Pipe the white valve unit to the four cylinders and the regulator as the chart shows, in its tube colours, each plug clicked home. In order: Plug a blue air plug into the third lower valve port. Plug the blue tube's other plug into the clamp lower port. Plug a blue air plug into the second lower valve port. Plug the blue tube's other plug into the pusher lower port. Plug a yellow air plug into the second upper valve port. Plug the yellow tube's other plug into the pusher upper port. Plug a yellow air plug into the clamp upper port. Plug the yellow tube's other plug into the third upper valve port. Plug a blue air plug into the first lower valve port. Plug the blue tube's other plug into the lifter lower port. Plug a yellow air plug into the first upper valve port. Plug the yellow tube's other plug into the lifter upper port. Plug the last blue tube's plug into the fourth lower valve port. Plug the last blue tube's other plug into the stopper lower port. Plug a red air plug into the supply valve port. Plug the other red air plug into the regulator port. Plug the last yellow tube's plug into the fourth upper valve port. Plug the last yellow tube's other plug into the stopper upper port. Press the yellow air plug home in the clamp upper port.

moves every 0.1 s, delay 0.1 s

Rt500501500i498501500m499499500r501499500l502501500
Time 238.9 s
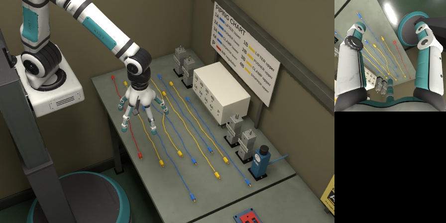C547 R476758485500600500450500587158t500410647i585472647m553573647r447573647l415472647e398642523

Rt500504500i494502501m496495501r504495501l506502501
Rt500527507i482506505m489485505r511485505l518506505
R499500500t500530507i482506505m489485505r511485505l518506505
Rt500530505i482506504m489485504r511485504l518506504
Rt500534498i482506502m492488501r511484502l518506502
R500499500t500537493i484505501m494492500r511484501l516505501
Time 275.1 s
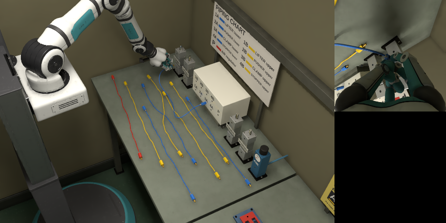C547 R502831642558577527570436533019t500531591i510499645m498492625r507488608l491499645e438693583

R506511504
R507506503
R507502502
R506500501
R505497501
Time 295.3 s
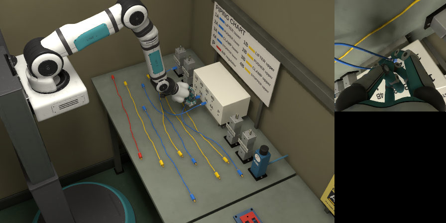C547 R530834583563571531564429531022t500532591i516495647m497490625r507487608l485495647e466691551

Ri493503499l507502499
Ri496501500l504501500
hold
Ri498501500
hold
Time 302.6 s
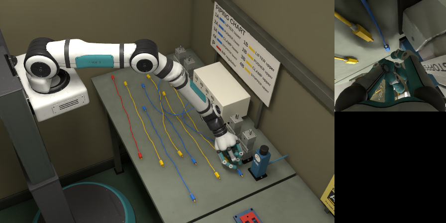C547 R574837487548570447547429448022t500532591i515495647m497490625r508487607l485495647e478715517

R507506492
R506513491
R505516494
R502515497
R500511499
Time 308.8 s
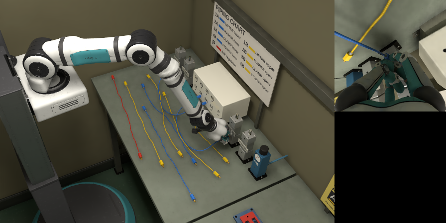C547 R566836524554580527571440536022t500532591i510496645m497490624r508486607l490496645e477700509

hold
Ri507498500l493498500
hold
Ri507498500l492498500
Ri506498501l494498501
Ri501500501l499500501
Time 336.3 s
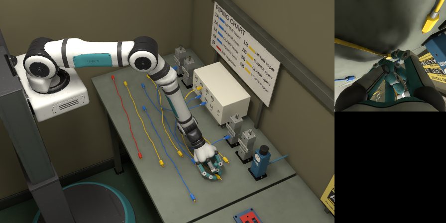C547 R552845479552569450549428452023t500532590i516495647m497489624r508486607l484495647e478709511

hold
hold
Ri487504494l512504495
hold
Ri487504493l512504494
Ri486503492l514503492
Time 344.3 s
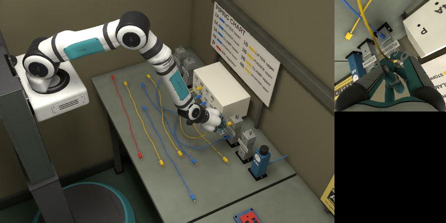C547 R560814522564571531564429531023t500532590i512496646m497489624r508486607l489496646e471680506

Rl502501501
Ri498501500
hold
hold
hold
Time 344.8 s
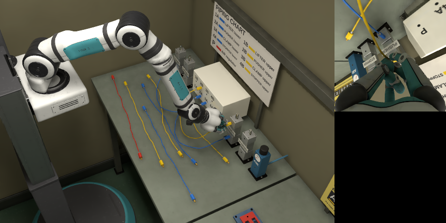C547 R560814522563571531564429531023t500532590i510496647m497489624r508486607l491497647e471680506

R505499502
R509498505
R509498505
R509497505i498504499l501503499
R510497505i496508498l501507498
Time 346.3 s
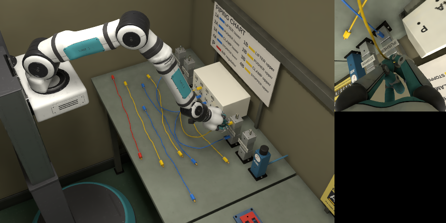C547 R562814522563572530565430531023t500532590i508500647m497489624r508486607l492500647e472680507

Ri502495499l499494499
Ri507496501l493496501
Ri508500501l492500501
Ri509503500l491504500
Ri507504500l490506500
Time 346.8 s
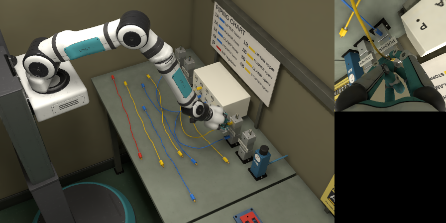C547 R563813523563571531564430531023t500532591i515492647m497489624r508486607l486492647e472680507

Ri501502500l496504500
Ri498500500l501500500
Rl504499500
Ri497500499l504499500
hold
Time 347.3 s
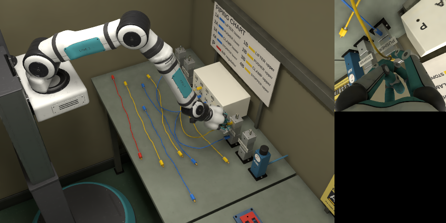C547 R563813523564571531564429531023t500532590i517494647m497489624r508486607l483496647e472680507

hold
R491493501
R482486505
R473482517500498500500
R469483529500494500500
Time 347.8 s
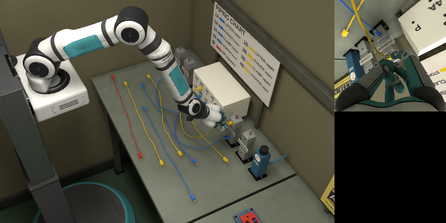C547 R559809525564571531564429531023t500532590i515495646m497489624r508486607l485495647e470677507

R469487536500488500500
R472491538500484500500
R474495538500481500500
R477496538501480500500
R478498537501480500500
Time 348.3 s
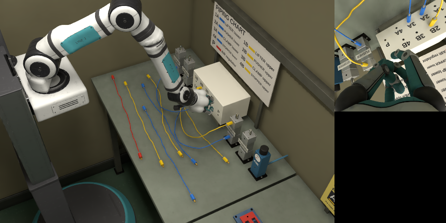C547 R543804544554571545554429546023t500532590i515495646m497489624r508486607l485495647e466668514

R479499538501480500500
R479501538501480500500
R479502538501480500500
R480503538500480500500
R481504538500480500500
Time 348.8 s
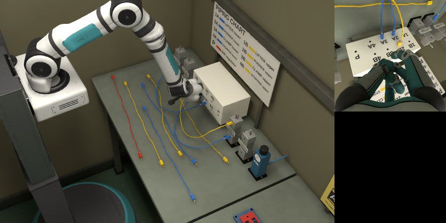C547 R532805565534570562534429562023t500532590i515495646m497489624r508486607l485495647e466669520

R481505538501480500500
R481506538501480500500
R481507538501481500500
R482508537500481500500
R482510537500480500500
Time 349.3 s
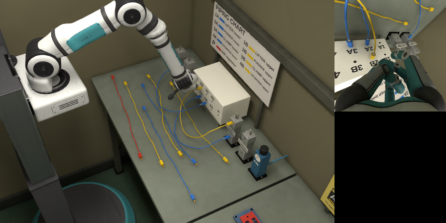C547 R522809586510570571510429569023t500532590i515495646m497489624r508486607l485495647e467674529

R483512537501480500500
R483514537501481500500
R483517537501481500500
R483522537500482500500
R483528536500485500500
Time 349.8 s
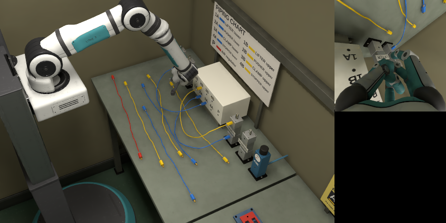C547 R512817606484570570485428568023t500532590i515495646m497489624r508486607l485495647e469686541

R485534531500490500500
R488537524
R492533514501499500500
R496525506
R499514501
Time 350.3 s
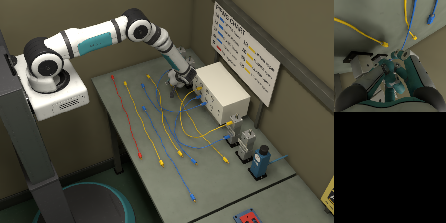C547 R506835620475570567476428566023t500532591i515495646m497489624r508486607l485495647e469706551

hold
hold
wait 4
R500498498
hold
hold
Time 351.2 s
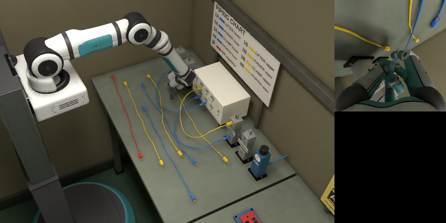C547 R506837620476570568477428565023t500532590i515495646m497489624r508486607l485495647e469710551

hold
R498502505500499500500
R497507511500497500500
R496513512500497500500
R497517509500497500500
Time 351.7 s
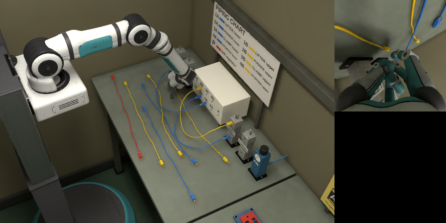C547 R505839623474570567475428565023t500532590i515495646m497489624r508486607l485495647e468712552

R498516504
R499512500
R500506499
hold
hold
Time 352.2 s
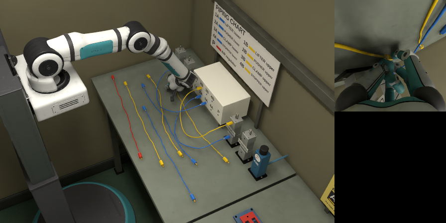C547 R505846625472570566473428564024t500532591i515495646m497489624r508486607l485495647e467721554

hold
Ri493503499l508502498
Ri488504495l513504494
Ri487504493l513504493
Ri484504490l516504490
Ri484502490l516502490
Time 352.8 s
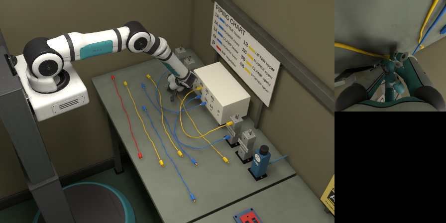C547 R505846625472570566474428564023t500532590i510498645m497489624r508486607l490499645e467721554

Ri484501490l516501490
Ri484500490
hold
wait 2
R499489499
R498480500500502500500
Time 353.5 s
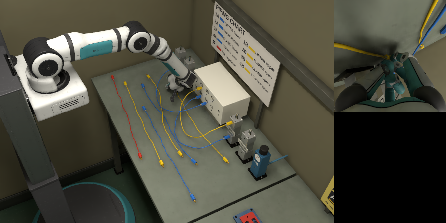C547 R505846625472570566474428565023t500532590i510499645m497489624r508486607l490499645e467721554

R497475501500507500500
R495477501500513500500
R494479502500517499500
R494481502499518499500
R494483502499518500500
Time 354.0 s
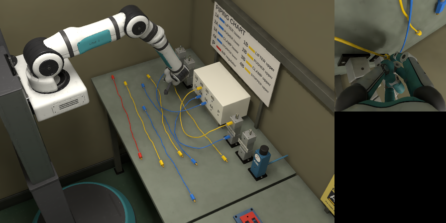C547 R503834626487570570487429569024t500532591i510498645m497489624r508486607l490499645e466705555

R494484502499519500500
R493484502499519500500
R493484503499519500500
R494484503499519500500
R494484503499519500500
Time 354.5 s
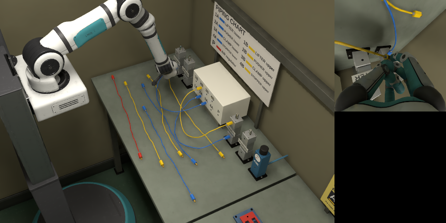C547 R501826628511572569511430571023t500532590i510498645m497489624r508486607l490499645e460690560

R494484504499519501500
R493485504499519501500
R494485504499519500500
R494484504499519500500
R495484505499519500500
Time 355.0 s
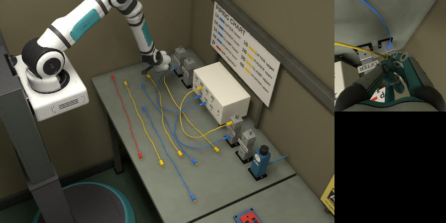C547 R498819630533573560535432564023t500532590i510498645m497489624r508486607l490499645e450679566

R495484505499519500500
R495485505499519501500
R496484506499519501500
R497485506499519501500
R498485507500518500500
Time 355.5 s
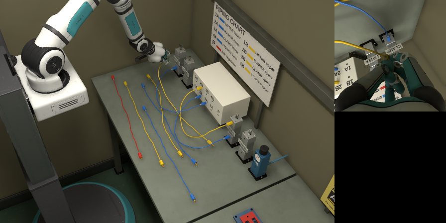C547 R496811634550575544556433549023t500532590i510498645m497489624r508486607l490499645e439672572

R500486509500517500500
R503485510499516501500
R508488511499512501500
R514494511500507500500
R513498508
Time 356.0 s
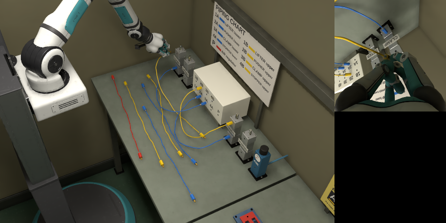C547 R499805639559576529567434534023t500532590i510498645m497489624r508486607l490499645e432670576

hold
hold
hold
hold
hold
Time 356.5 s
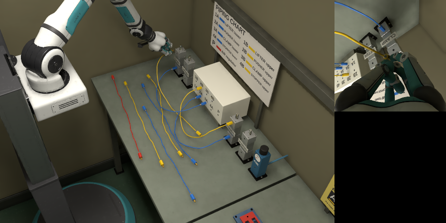C547 R501804641559575529568434533024t500532590i510498645m497489624r508486607l490499645e433672577

hold
R500500498
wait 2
R500499499
R501504501499501502500
R502510504499503504500
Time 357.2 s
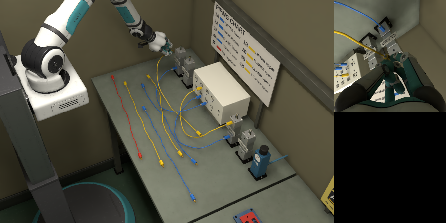C547 R501805641559576528568434533023t500532590i510498645m497489624r508486607l490499645e433672577

R504514507499503505500
R505515507498502504500
R507511505499501502500
R507506503500501501500
R507502502
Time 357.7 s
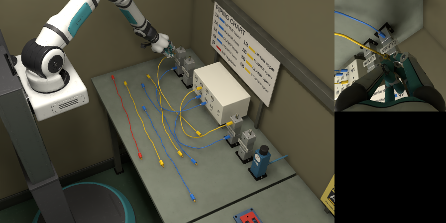C547 R504812645555580524573440532023t500532590i510498645m497489624r508486607l490499645e435679579

R506499501
R505498500
R504496501
R505496501
R506497501
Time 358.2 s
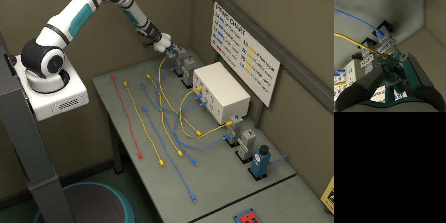C547 R507812646555580524574440532023t500532590i510496645m497489624r508486607l490497645e437681579

R505498501
hold
hold
hold
Ri507498500l493498500
hold
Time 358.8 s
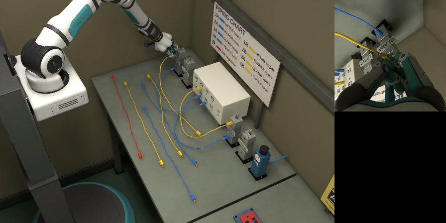C547 R508812646555580524574440532023t500532589i510495645m497489624r508486607l490496645e437682579

R501498499i508498500l492498500
Ri506499501l494498501
Ri501501501l499500501
Ri499502502l501501501
Rl502501501
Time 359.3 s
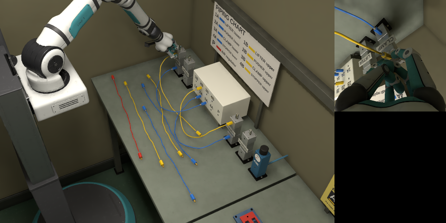C547 R509812647555580524574440531024t500532590i518493645m497489624r508486607l482493645e437682579

Rl502501501
Ri499501500
hold
hold
R495499496501499498500
R491499494501499497500
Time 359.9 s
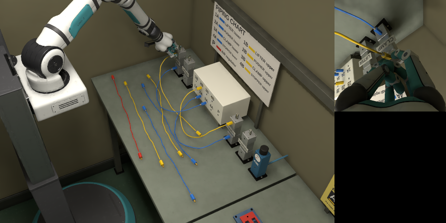C547 R508812647555580524574440531023t500532590i516495647m497489624r508486607l485495647e437682579

R489500493502499496500
R489500493502499495500
R489500493502498495500
R490500494503498495500
R492504495503499495500
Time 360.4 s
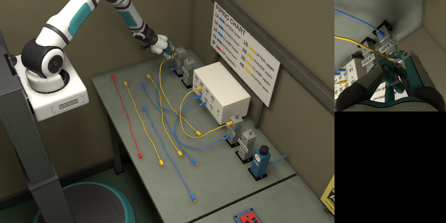C547 R503812644560575527568434532023t500532590i516495647m497489624r508486607l485495647e435679580

R495506496502499496500
R498504498
R499501498
hold
hold
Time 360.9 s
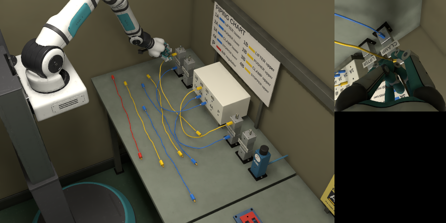C547 R501814643564571531564429531024t500532590i516495647m497489624r508486607l485495647e434681581

Ri492502499l507503499
hold
Ri493502499l507503499
Ri497501500l504501500
hold
hold
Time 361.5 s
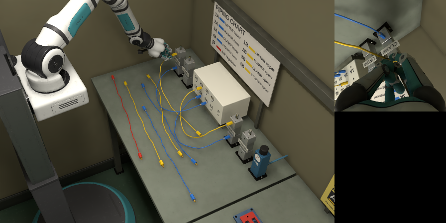C547 R501814643563571531564430531023t500532589i509497646m497489624r508486607l491497647e434681581

hold
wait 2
R505498501
R510498503
R511498504l501501499
R509497504i498503500l501503499
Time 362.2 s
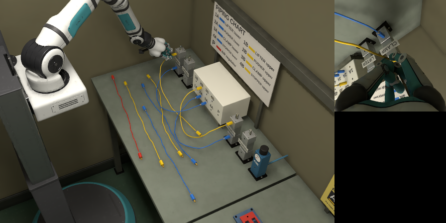C547 R503814644563571530564430531023t500532590i509495647m497489624r508486607l492495647e435682581

R510497504i497508499l501508498
R512497504i497513498l502512497
R513496505i496514497l504514496
R513495505i496514497l507515496
R514494505i496514496l506515496
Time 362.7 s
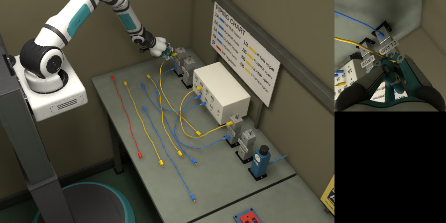C547 R503814644562572530565431532024t500532590i507493647m497489624r508486607l491493647e435682581

R512495504
R508496503i501503498l501503498
R504498501i502505498l501505497
R503499500i502507498l500507497
Ri500511498l500510497
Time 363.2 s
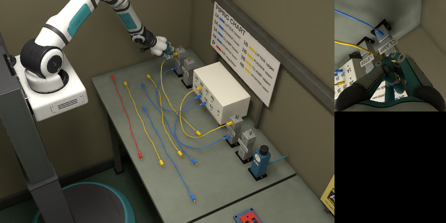C547 R504813644563572530565430531023t500532590i509494647m497489624r508486607l492494647e435681580

Ri499512498l500512497
Ri497513498l501513498
Ri507498500l493497500
Ri507496501l495491501
Rl496486501
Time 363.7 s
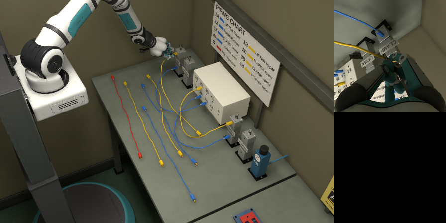C547 R504813644563571530564430531024t500532590i510496647m497489624r508486607l490503645e435681581

Ri508500500l495491500
Ri509501500l496499500
Ri504502499l498503500
Ri498501500l500504500
Ri495501500l501503501
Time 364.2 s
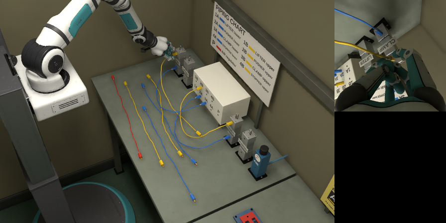C547 R505813645563571531564430531023t500532589i521494646m497489624r508486607l483492646e435682581

hold
Ri497500500
hold
hold
R495492491
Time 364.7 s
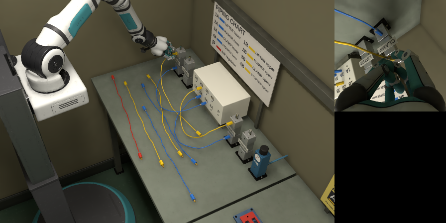C547 R505813645563571531564430531024t500532590i516495646m497489624r508486607l484495647e435682581

R491485482
R494481468500503500500
R499483457500506500500
R505487452500512500500
R508491452500517500500
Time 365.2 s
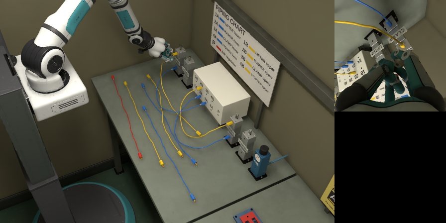C547 R503806630565571527566430527023t500532590i515495646m497489624r508486607l484495647e435672576

R510495454500519499500
R512497455500520499500
R512499455499520500500
R513500455499520500500
R514501456500520499500
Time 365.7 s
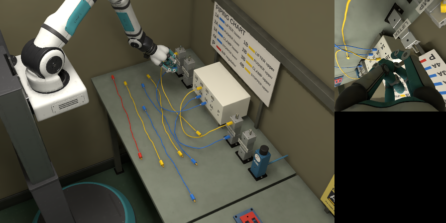C547 R509804606571571503571429503024t500532591i515495646m497489624r508486607l484495647e437667571

R514503456500521499500
R514504457500521500500
R515506457499520500500
R515507457499519500500
R515509457500520499500
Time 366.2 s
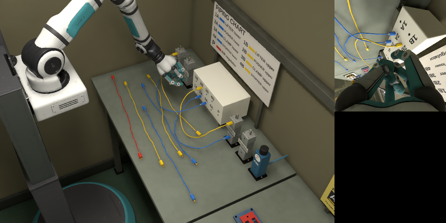C547 R517807583567570477567429478024t500532590i515495646m497489624r508486607l484495647e443670567

R515511458500520499500
R515512459499520500500
R515515460500519500500
R515518461500519500500
R515523460500518500500
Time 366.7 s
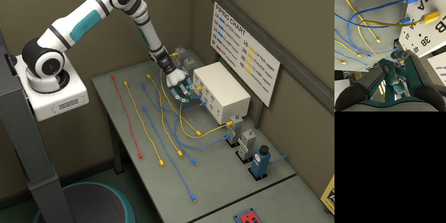C547 R525814561555570455554429456023t500532590i515495646m497489624r508486607l484495647e453678562

R515528462500516500500
R513535467500511499500
R509538474500505499500
R505534483
R502526492500500500500
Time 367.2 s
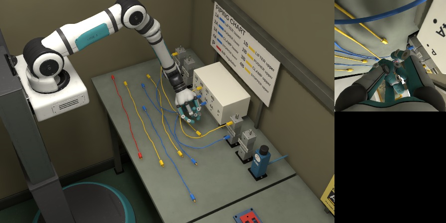C547 R532832544545570444544428446024t500532590i515495646m497489624r508486607l484495647e464695556

R500515497
hold
hold
hold
hold
hold
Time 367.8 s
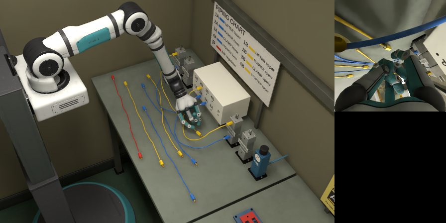C547 R532837543545570444544428446024t500532590i515495646m497489624r508486607l484495647e466701556

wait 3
R504502495
R508506490
R508513489500499500500
R505518491
R503516495
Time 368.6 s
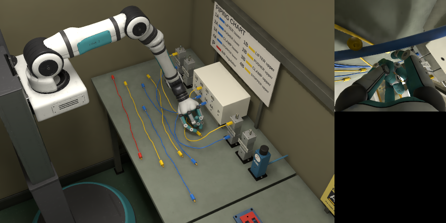C547 R535841540545570444544428446023t500532589i515495646m497489624r508486607l484495647e467705554

R500512498
hold
R499501500
hold
hold
Ri492503499l507502499
